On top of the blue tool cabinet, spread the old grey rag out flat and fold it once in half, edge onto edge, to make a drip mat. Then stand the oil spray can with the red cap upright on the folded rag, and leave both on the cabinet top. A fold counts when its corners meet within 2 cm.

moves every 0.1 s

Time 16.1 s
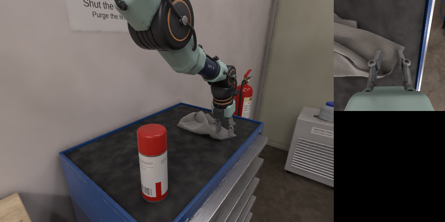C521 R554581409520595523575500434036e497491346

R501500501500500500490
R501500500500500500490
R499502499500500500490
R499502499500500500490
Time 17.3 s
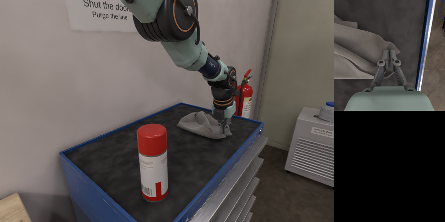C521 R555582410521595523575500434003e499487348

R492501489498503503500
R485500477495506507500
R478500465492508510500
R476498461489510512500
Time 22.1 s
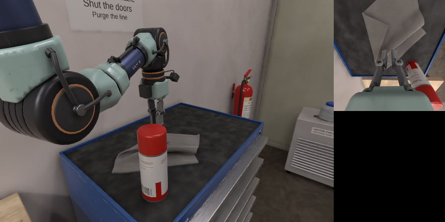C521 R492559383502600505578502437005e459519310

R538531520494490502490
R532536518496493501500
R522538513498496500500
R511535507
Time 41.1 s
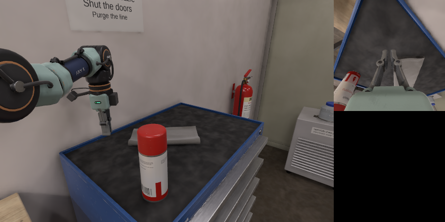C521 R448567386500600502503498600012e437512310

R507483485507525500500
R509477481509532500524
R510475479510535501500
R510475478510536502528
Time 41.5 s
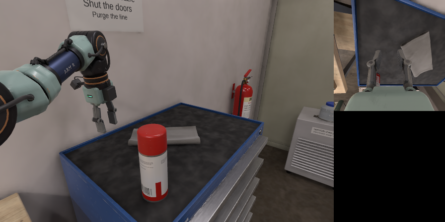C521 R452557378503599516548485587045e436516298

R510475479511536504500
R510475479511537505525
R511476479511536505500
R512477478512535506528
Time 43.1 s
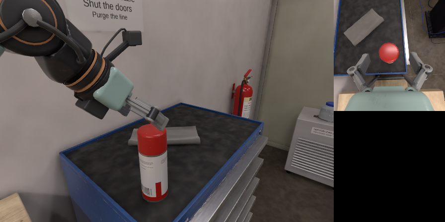C521 R488534334547571552574500433096e410515250

hold
hold
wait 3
R501500501
hold
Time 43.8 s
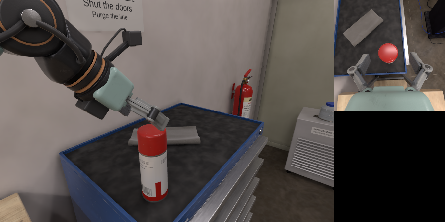C521 R488535334548571552574500432096e410515250

hold
hold
R501512502
R503524504501500500497
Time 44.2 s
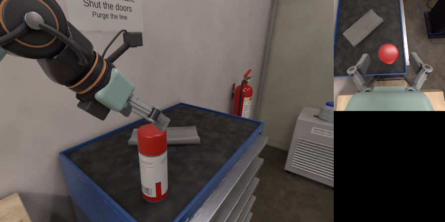C521 R488536335548571552574500432096e410515250

R504530505
R505533506500500500496
R505534506
R504533506
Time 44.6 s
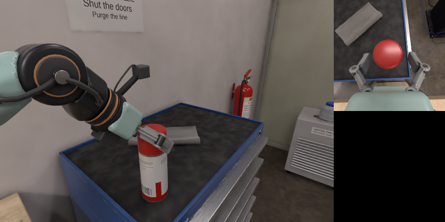C521 R490550337548571552574500432091e411515250

R503529505500499500500
R503524504
R501513502
R500504500
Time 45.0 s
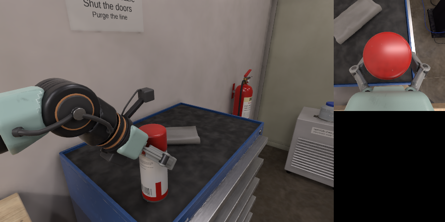C521 R491560339547571553574500433091e412516252

hold
R500500500500500500464
hold
hold
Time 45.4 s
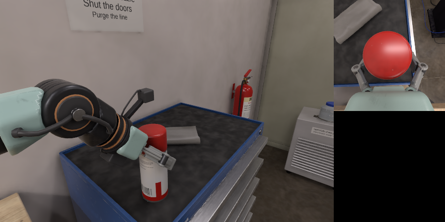C521 R491560339547571553574500433081e412516252

hold
hold
hold
hold
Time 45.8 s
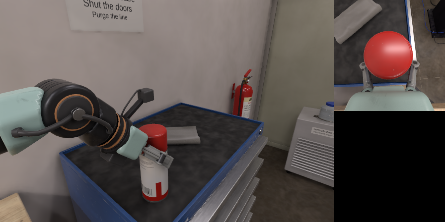C521 R491560339547571553574500433065e412516252

hold
R500486500
R501473504
R503473521501497500500
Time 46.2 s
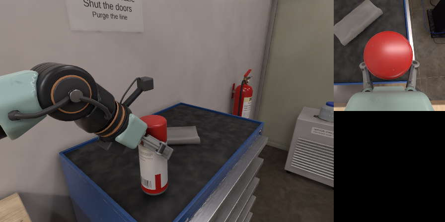C521 R491553340547571552574500433065e413516252

R504480538502495501500
R504488549502493501500
R504495553501492501500
R504498554501493501500
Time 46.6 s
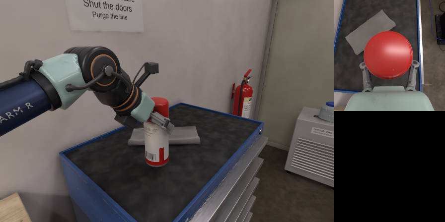C521 R492550361540571558581502441065e425519263

R505497555501493501500
R504498553500493500500
R505498554500493499500
R505498555500493499500
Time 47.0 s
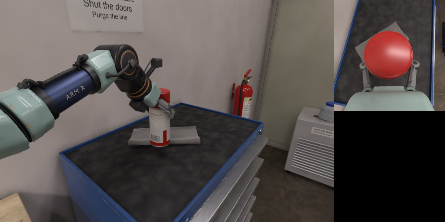C521 R494550385535571562586502449065e436520280

R505498554500493499500
R504499552499493499500
R504503548499494499500
R503510534500496499500
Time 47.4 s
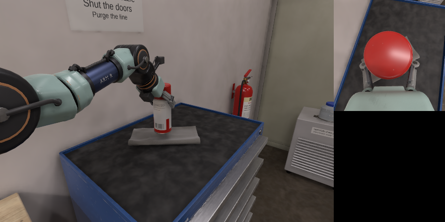C521 R495551406531571564590500457065e444515299

R501518517
R500519505
R500514501
R500507499
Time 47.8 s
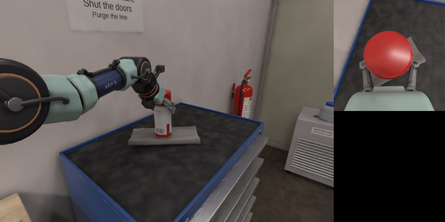C521 R495558409530570564591500458065e445514302

R500502499
hold
hold
R500501500500500500531
hold
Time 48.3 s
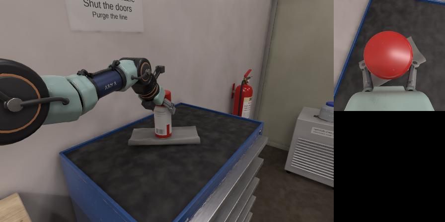C521 R495558409530570564591500458067e445514302

hold
hold
hold
hold
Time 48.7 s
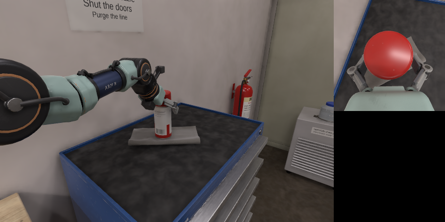C521 R495558409530570564591500458096e445514302

R498495495
R494486487
R490478480
R488474477
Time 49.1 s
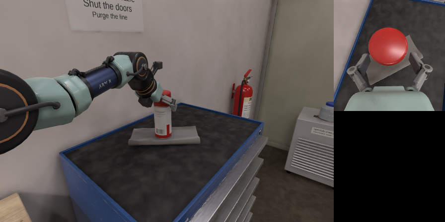C521 R493553404530570564591500458096e443516297

R487471474
R485467471
R486468472
R488475477
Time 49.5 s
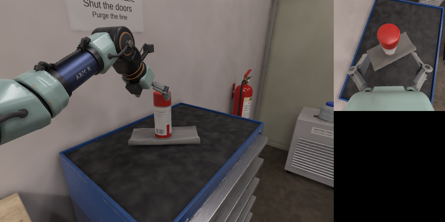C521 R487539392530570564591500458096e438519288

R493485486
R497493494
hold
hold
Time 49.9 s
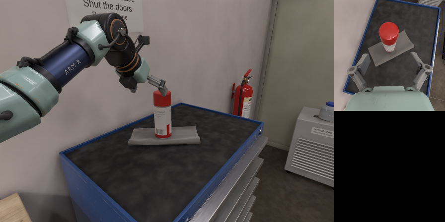C521 R485535388530570564591500458096e437519285

hold
hold
hold
hold
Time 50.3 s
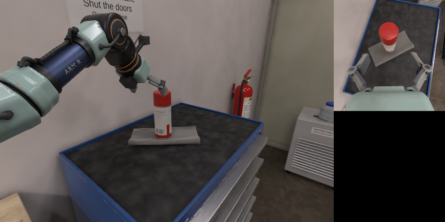C521 R485535388530570564591500458096e437519285

hold
hold
hold
hold
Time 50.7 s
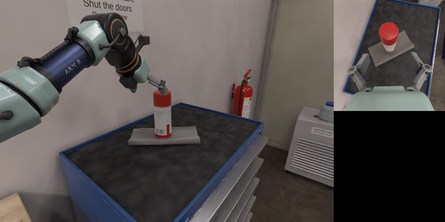C521 R485535388530570564591500458096e437519285

done
